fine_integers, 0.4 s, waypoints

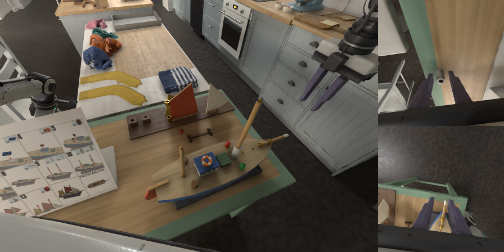R 573 -304 239, 1 1 -100, -85 -52 -1, 36. L 444 665 21, -21 35 -91, -86 -51 0, 40. Base. Head 9 51. Camera 145 13 572, 62 10 -77, 16 -99 0
57271,-30351,23860,-27305,15334,-18,3579,44423,66472,2142,-25094,14287,5412,3977,0,0,0,1643,8852

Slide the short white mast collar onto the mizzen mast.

57273,-30354,23855,-27299,15329,-11,3579,44438,66489,2133,-25087,14286,5408,3477,-4,-1,0,1643,8852
